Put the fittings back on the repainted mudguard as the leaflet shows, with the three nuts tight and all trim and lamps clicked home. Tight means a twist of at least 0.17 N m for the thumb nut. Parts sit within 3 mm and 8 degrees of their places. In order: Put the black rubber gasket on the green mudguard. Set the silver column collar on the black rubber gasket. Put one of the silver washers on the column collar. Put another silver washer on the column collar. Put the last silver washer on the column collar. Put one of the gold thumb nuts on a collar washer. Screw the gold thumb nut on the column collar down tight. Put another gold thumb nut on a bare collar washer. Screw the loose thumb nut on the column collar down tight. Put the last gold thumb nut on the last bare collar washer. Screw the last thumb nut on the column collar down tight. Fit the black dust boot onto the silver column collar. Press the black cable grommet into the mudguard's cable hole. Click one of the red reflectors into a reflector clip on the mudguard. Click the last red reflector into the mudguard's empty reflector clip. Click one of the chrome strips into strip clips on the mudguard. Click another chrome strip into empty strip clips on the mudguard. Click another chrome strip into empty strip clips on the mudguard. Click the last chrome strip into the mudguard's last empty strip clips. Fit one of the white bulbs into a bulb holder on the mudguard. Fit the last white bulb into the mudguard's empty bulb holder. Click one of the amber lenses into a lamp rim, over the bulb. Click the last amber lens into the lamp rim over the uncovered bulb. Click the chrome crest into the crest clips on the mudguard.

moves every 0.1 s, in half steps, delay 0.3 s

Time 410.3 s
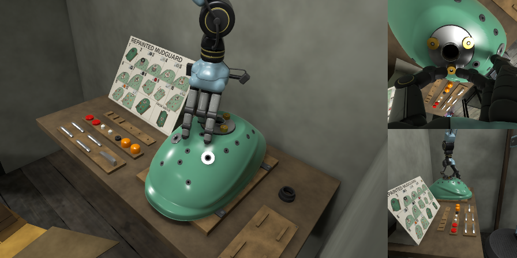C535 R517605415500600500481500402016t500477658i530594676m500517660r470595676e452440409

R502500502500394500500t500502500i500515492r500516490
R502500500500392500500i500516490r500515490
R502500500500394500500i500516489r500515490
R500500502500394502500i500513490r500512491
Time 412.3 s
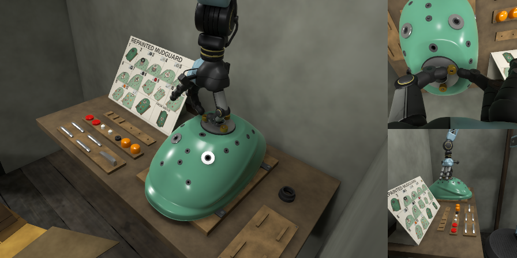C535 R516605415500600500431500573020t500477658i530625657m500520660r470625657e490435366

R500502500500402500500
R500500500500404500500
R500500498500408500500
R500500498502412500500t500501500m500499500
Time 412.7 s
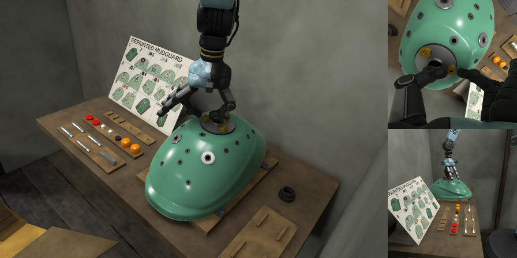C535 R516605415500600500400500501020t500477658i530625657m500520660r470625657e498439355

R500500498502440500500t500504500m500496500
R500500498500480500500t500505500m500495500
R500500500500502500500t500500499m500495500
R498502500500510500500t500502498i500499501m500497498
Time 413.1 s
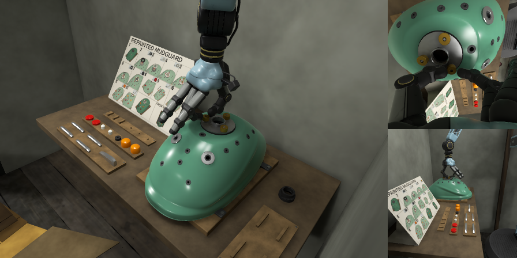C535 R516605415500600500422500438019t500478658i530625657m500520660r470625657e503443347

R498502500500534500500t500502498i500497503m500497497r500498502
R498502500500568500500t500504499i500496504m500496498r500497503
R498500502500588500500t500504499i500495505m500497499r500496503
R498500500500594500500i500494505
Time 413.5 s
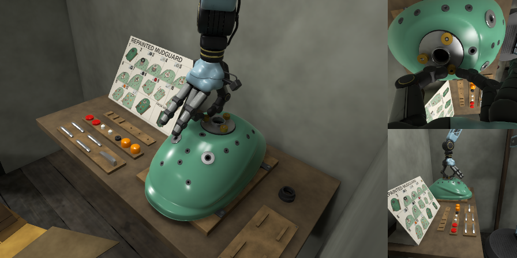C535 R516605415500600500420500440014t500479658i530624657m500516660r470625657e504444346

R498502500500594502500i500497502r500498502e477486536
R498502500500598502500i500500499r500496503
R500502500500602500500i500499501
R500502500498604500500r500498502
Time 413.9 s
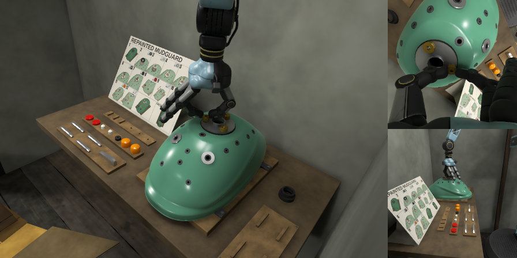C535 R516605415500600500400500501013t500479658i530618663m500516659r470620661e499439354

R500502500498606500500i500497502r500499501
R500502500500608500500
R500502500500608500500i500499500r500501499
R500502500500608500500r500501499
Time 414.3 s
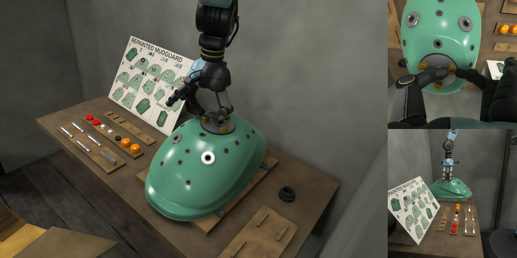C535 R517605415500600500430500572013t500479658i530618663m500516659r470618663e492436363

R500502500498608500500r500500499
R500502500498608500500r500498501
R500502500500608500500i500500501
R500502500500608498500r500499501
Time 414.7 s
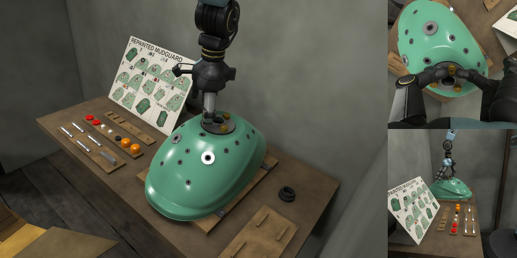C535 R517605415500600500506500600013t500480658i530616664m500516659r470617663e485433372

R500502500500608498500
R500502500500608500500i500502498
R500502500500608500500
R500502498500608500500
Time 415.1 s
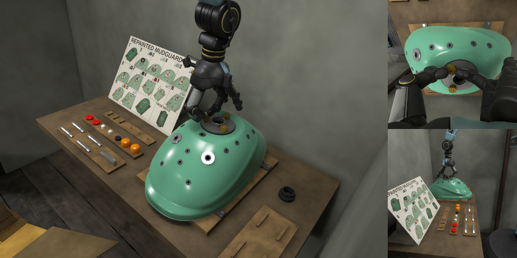C535 R517605415500600500578500562013t500480658i530617664m500516659r470616664e478433381

R500502498500608500500
R500502498498608500500
R500504498498608500500
R500504498500608500500t500504498m500495498r500499501
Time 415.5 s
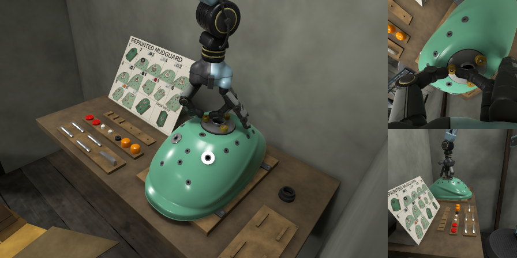C535 R517605415500600500599500484013t500480658i530615666m500516659r470615664e470433390

R500504498500606500500i500504497r500498501
R500504498498604500500t500505498i500503497m500494498r500497502
R498504500498604500500i500502498m500493497r500497502
R498504500500600498500r500497502
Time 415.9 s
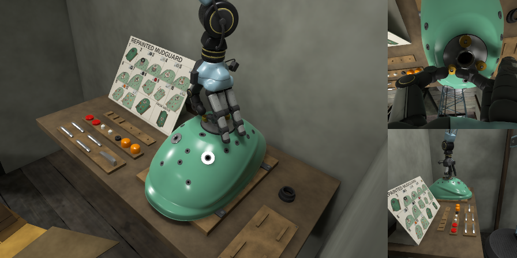C535 R517605415500600501554501416013t500480658i530614666m500516659r470615665e462436398

R498504498500596498500t500506497i500495504m500492496r500496503
R498504498498592500500i500493505m500491496r500496503
R498502500498590502500t500507496m500490495r500496503
R498502500500582500500i500497502m500489495r500496502
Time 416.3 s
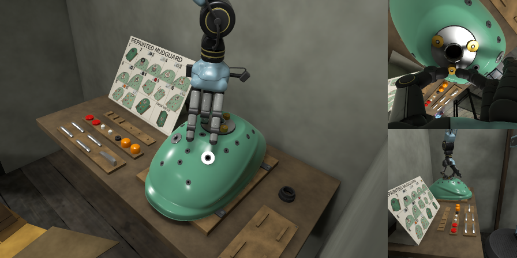C535 R517605415500600501479501402013t500480658i530616664m500516659r470611667e453440407

R500502500500548500500t500509496i500496502m500488494r500497502
Ri500496502m500487494r500497502
R500502498500500500500i500495503r500496502
Rt500510495i500494503m500485493
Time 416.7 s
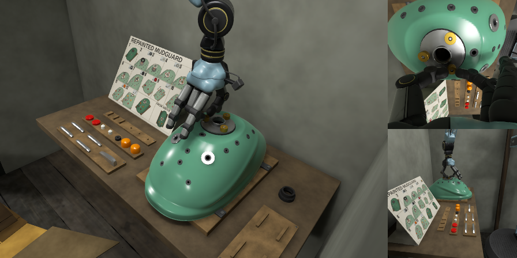C535 R517605415500600500425500434013t500480658i530610668m500516659r470606671e446445414

Ri500493504m500485492r500496502
Rt500507496i500496502m500489494
R500504498500502500500t500502499i500502499m500497499r500501500
R500504498500504500500t500499500i500505497m500501500r500502499
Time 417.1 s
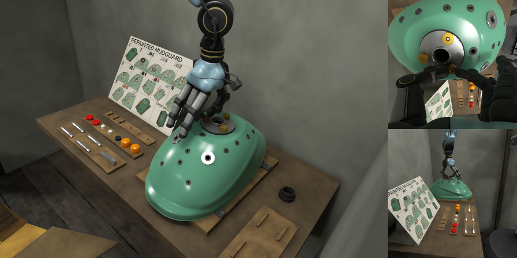C535 R517605415500600500423500436013t500480658i530603672m500516660r470602673e445445415

R500502498498500500500
R500502500498486500500t500499500m500502500
R500502500500454500500t500498500
R500500498500424502500t500497500m500503500
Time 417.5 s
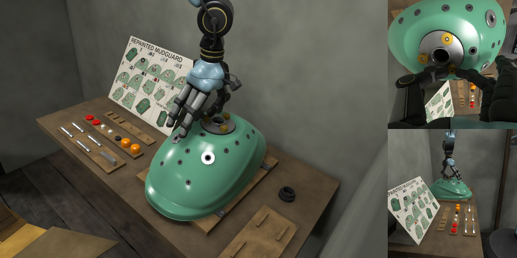C535 R517605415500600500422500437013t500480658i530604672m500516659r470602673e445445415

R502498498500410500500t500497500
R500500500500408500500
R500500500500406500500i500501500r500502499
R502500500500404500500t500501500i500510494r500511493
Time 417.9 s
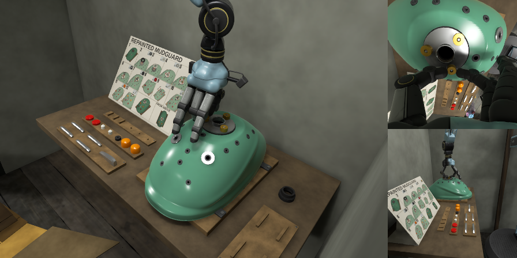C535 R517605414500600500454500411018t500477658i530606671m500519660r470603672e448443412

R502498500500402502500i500513491r500516489
R502498500500400502500i500514490r500515489
R500500500500398500500i500510492r500512491
R500500500500398500500i500506495r500507494
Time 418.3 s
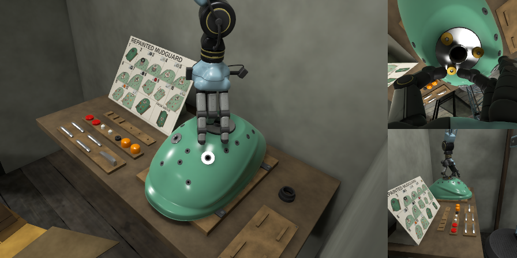C535 R517606415500600500525500403020t500477658i530611668m500520660r470609669e456438405

R500500500500400502500i500503497r500504496
R502500502500400502500i500504496
R500500502500398500500r500505496
R500500500500398500500r500505496
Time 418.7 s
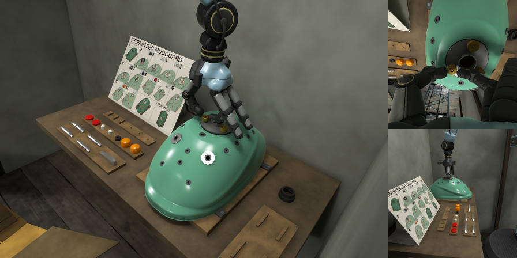C535 R517605415500600499586499450019t500477658i530621660m500520660r470623659e464435396

R500500500500398502500
R500500500500400502500i500505496r500503497
R500500500500400502500r500501499
R498500502500398500500i500503497
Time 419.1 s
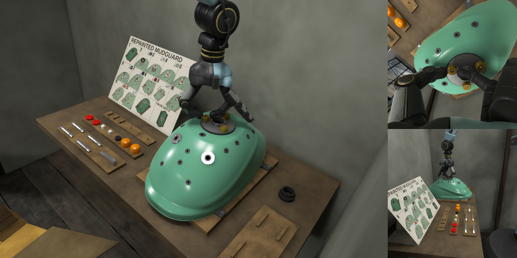C535 R517606415501600499597500526019t500477658i530621660m500520660r470623659e472433388

R498500500500398500500
R498500500500400502500
R500500500500400502500
R500500500500400500500
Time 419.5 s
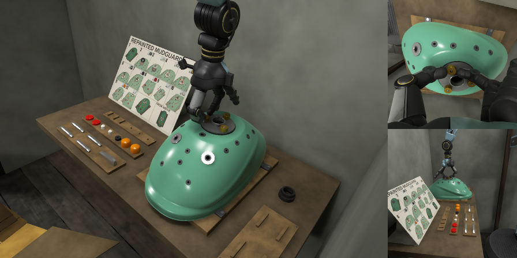C535 R517606416501600500550500587019t500477658i530625656m500520660r470625657e479433380

R498500498502398500500
R498500498500398502500
R500500498500400500500
R500500500500400500500
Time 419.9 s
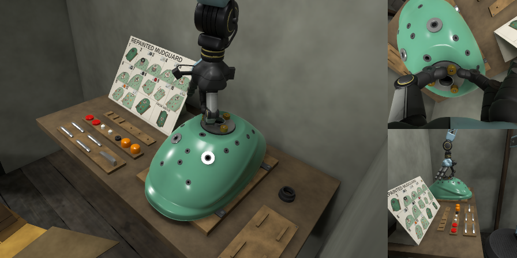C535 R517606416500600500474500597019t500477658i530625656m500520660r470625657e486434372

R498500498500398500500
R500500498500398500500
R500502498500400502500
R500500498500402502500
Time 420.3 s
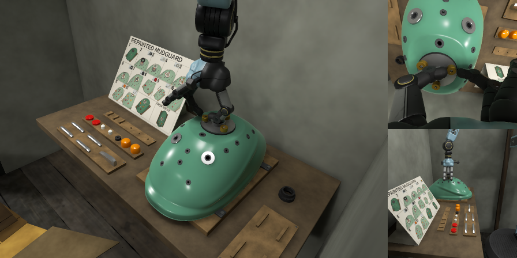C535 R516605415500600500413500550019t500477658i530625656m500520660r470625657e493436362

R500500498502404500500
R500502498502408500500
R500502500500422500500m500498500
R500500500500458500500m500495500
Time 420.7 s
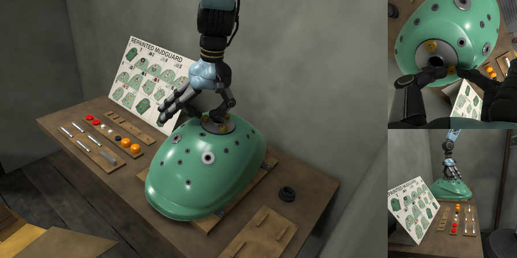C535 R516605415500600500403500475019t500477658i530625656m500520660r470625657e500441352

R500500500500492500500
R500500500500506500500t500501500m500499500
R500500502500520500500t500504499i500497503m500497498r500498502
R500500502500552500500i500495505m500497498r500496503
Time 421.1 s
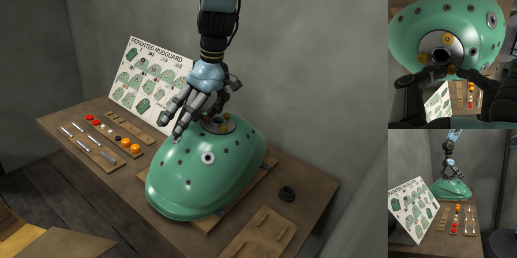C535 R516606415500600500424500435017t500477658i530625656m500517660r470625657e504444345

R498500500500580500500i500494505m500496498
R498500500500590500500t500503499i500497502r500497502
R498500500500592500500r500496503
R498500500500596500500i500503498
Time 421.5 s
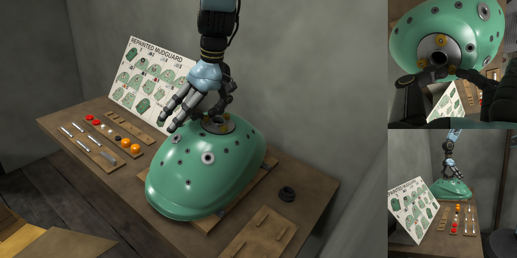C535 R517606415500600500409500458014t500479658i530623659m500516659r470622660e503443348

R498500502500600500500
R500500502498604500500
R500500500498606500500t500504498r500499501
R500500500500606500500r500499501
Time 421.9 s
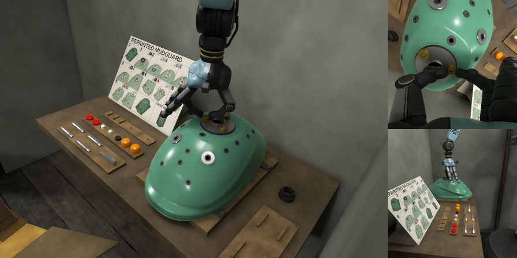C535 R516606415500600500404500529014t500479658i530617664m500516659r470618662e496438357

R500500500500608500500
R500500500500608500500r500499501
R500500500500608500500i500499500
R500502500500608500500
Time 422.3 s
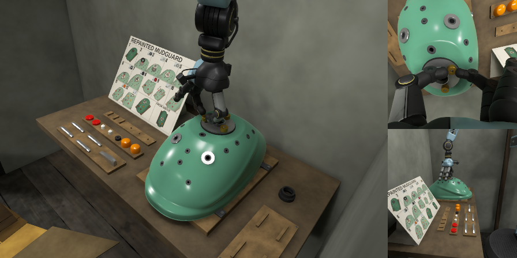C535 R517605415500600500456500590014t500479658i530620661m500516659r470617663e489435367

R500502500500606500500i500498501
R500502500498606500500i500496503m500495498r500498501
R500502500498608500500
R500502500500608498500t500505498i500495504m500493497r500497502
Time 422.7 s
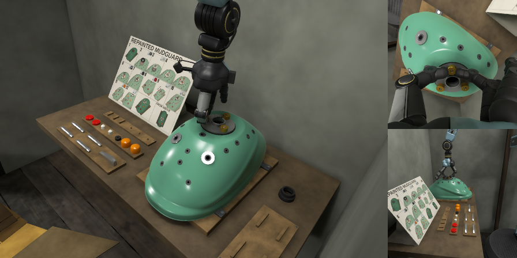C535 R517606415500600501538500593014t500479658i530618662m500516659r470616664e482433376

R500502498500606498500
R500502498500606500500t500506497i500496503m500491496r500497502
R500502498500608500500i500496502m500490496r500496502
R500502498498608500500
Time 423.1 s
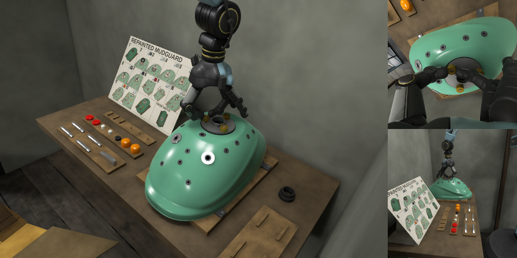C535 R517606415500600500594500535014t500479658i530614665m500516659r470614665e475433385

R498502498498608500500t500507497i500497502m500489495r500497502
R498502498500606500500t500508496i500497502m500488494r500497502
R498502498500606500500t500509496i500496503m500487494r500496503
R498502498498606500500i500496503m500486493r500496503
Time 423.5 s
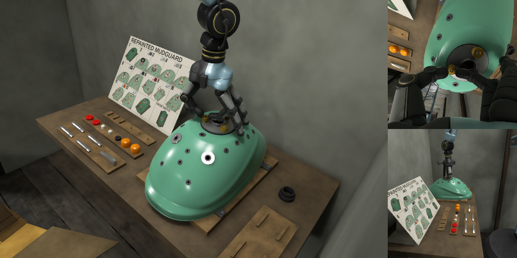C535 R517606415500600500589500454014t500479658i530609668m500516660r470609668e467434393

R498502498498604500500t500510495i500495503r500496503
R498504498500602498500i500495503m500485492r500495503
R498504498500598500500m500484491r500495503
R498502498498594500500t500511494i500495502m500483491r500495502
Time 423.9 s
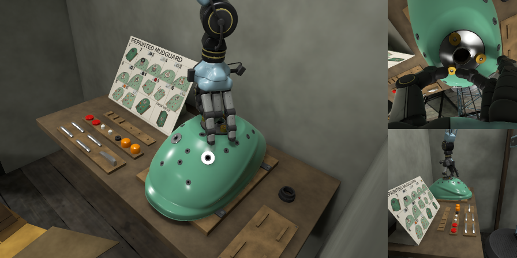C535 R517605415499600500527500404013t500480658i530606671m500516660r470606671e459437402

R498502498498592500500i500495502m500484491r500495502
R498502498498590500500t500510494i500495502r500496502
R498502498500564500500i500496502r500496502
R498502498500528500500m500485492
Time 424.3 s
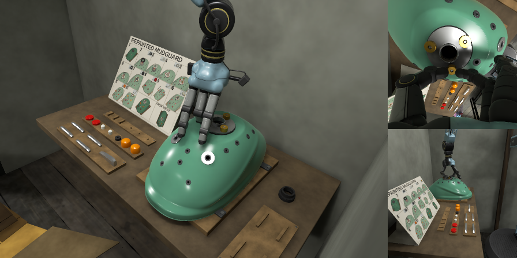C535 R517605415500600500454500411013t500480658i530600674m500516660r470600674e450442410

Rt500510495
hold
Rt500509495m500486493
R500502498498500500500t500505498m500493497
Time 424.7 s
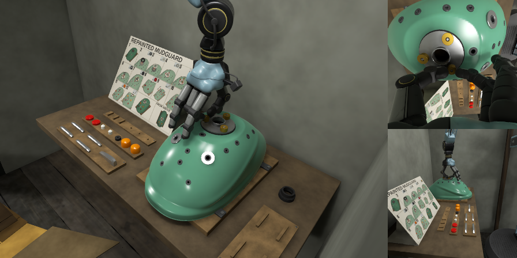C535 R517605415500600501423500436013t500480658i530595676m500516660r470596676e445445415

R500502498498502500500t500499500m500499500
Rm500501500
R500502498500496500500t500499500
R500502500500470500500t500498500m500502500
R500502500500436500500m500503500
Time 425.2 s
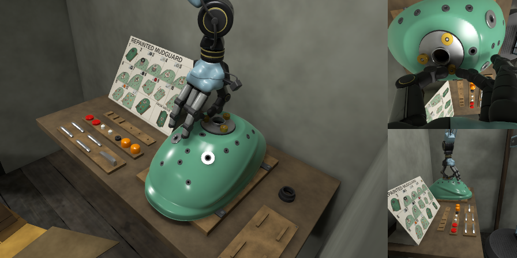C535 R517605415500600500422500437014t500479658i530595676m500516660r470595676e445446415

R500502500500416500500t500497500
R500500500500410502500
R500500500500406502500
R502500500500404500500i500504498r500504498
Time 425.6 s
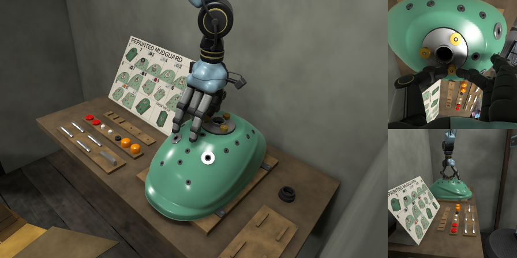C535 R517606415500600500446500416018t500478658i530595676m500518660r470595676e447444413

R502500498500404500500t500501500i500516491r500516491
R500498500500402500500i500514492r500518490
R500498500500398502500t500502500i500517490r500518489
R500500500500398502500i500513491r500514490
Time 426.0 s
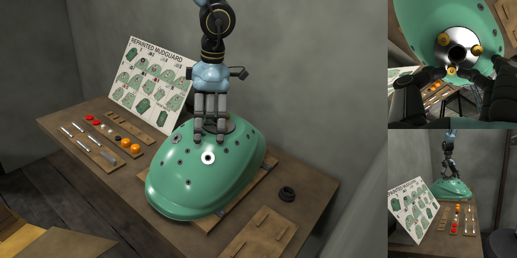C535 R517606415500600499516499401020t500476658i530597675m500519660r470597675e455439406

R502500502502398502500i500512492r500510492
R502498502502398500500i500509493r500507494
R502500502500400500500
R500502500500400502500r500502498
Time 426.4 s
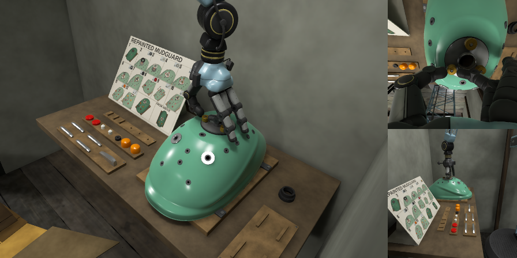C535 R517606415500600499581500441019t500477658i530616664m500519660r470618662e463436398

R500500502500398502500i500501499r500502499
R500500500500398500500
R498500502500400500500
R498500502500400500500
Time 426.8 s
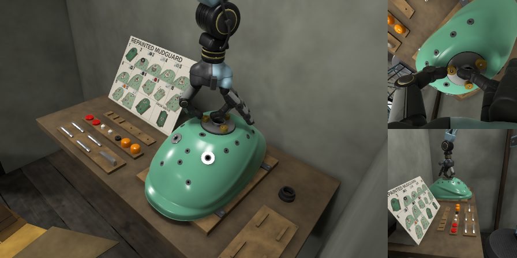C535 R517606415500600500599500516019t500477658i530624658m500520660r470623658e472434389

R500500500500398500500
R498500500500398502500
R498500500500400502500
R500500500500400500500
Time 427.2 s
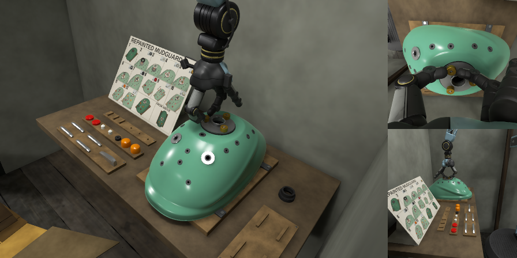C535 R517606416501600500558500581019t500477658i530624658m500520660r470625657e478433381

R500500500500398500500
R498500500500398500500
R498502498500400500500
R498502498500400502500
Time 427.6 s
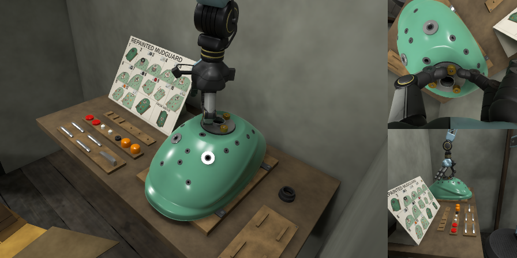C535 R517606416500600500484500599019t500477658i530624658m500520660r470624657e485434373

R498500498500398502500
R500500498500398500500
R500502498500400500500
R500502500500402500500
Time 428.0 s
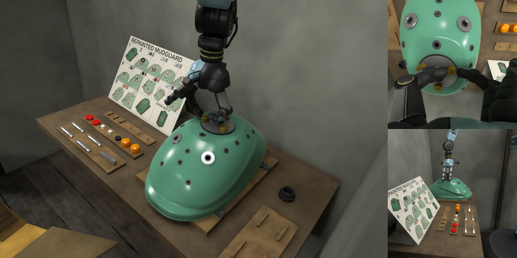C535 R516606415500600500419500558019t500477658i530624657m500520660r470624657e492436363

R500500498500402502500
R500500498500404502500
R500500500502408500500i500501499
R498500500502438500500m500496500
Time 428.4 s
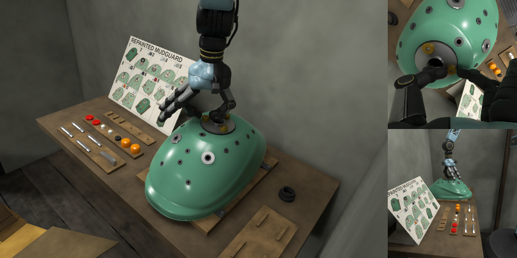C535 R516606415500600500401500484019t500478658i530624657m500520660r470624657e499440354

R500500500500480500500m500495500
R500500500500504500500
R500500500500510500500t500503499i500499501m500498499
R500500500500534500500t500504499i500496504m500497498r500497502
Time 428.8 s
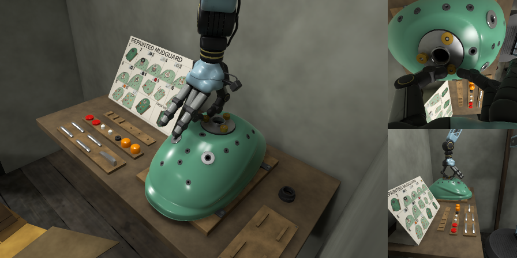C535 R516606415500600500424500435017t500478658i530625657m500518660r470624657e504444346

R500500500500566500500i500495505m500496498r500496503
R498500502500586500500t500504499r500495504
R498502502500594500500i500498502r500496504
R498502502500596500500r500496503
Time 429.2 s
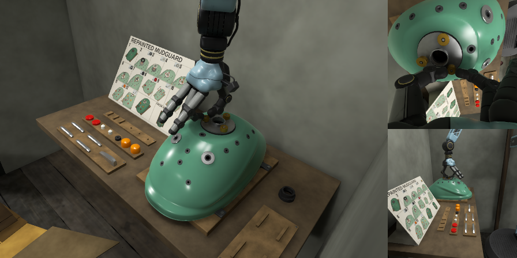C535 R516606415500600500413500451014t500478658i530623658m500516659r470623659e503444347

R498502500500598500500r500497503
R498502500500600500500r500499501
R498502500498604500500r500499501
R498502500498606502500r500502498
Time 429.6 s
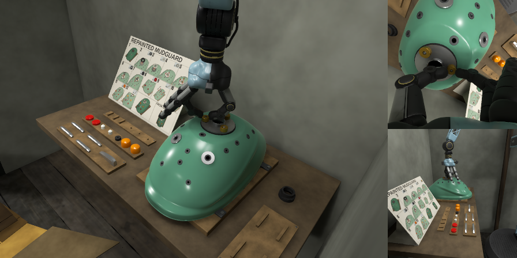C535 R516606415500600500402500520014t500479658i530620661m500516660r470617663e497439356

R500502500500608500500i500499500
R500502500500608500500r500501499
R500502500500608500500i500499501r500498502
R500502500500608500500i500497502
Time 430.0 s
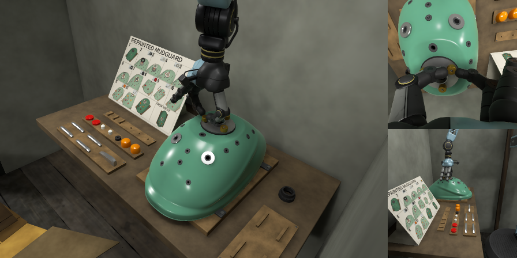C535 R517606415500600500447500585014t500479658i530620661m500516660r470618663e490435366

R500502500500608500500
R500502500500608500500i500498501r500502498
R500502500498608500500t500504498i500498501m500495498r500502498
R500502500498606500500i500498502m500494498r500501499
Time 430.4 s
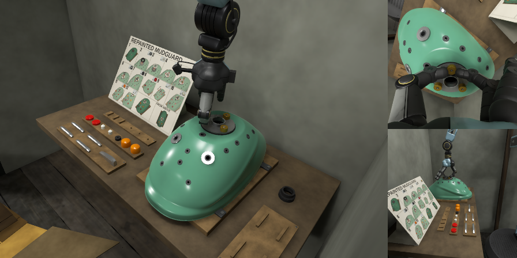C535 R517606415500600500527500596014t500479658i530617663m500516660r470617664e483433375

R500502500500606500500t500505497i500496503m500494497
R500500498500608498500
R500500498500608498500t500506497i500496503m500492496r500501499
R500502498500608500500t500507497i500496502m500491496
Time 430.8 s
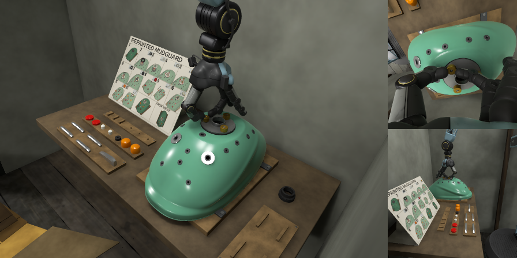C535 R517606415500600500589500545014t500479658i530615665m500516660r470615665e476433384

R500502498500608500500i500496503m500490495r500501499
R500500498498608500500t500508496i500496502m500489495r500502499
R498502498498606500500i500497502r500502499
R500502498500606500500t500509495i500496502m500488494r500501499
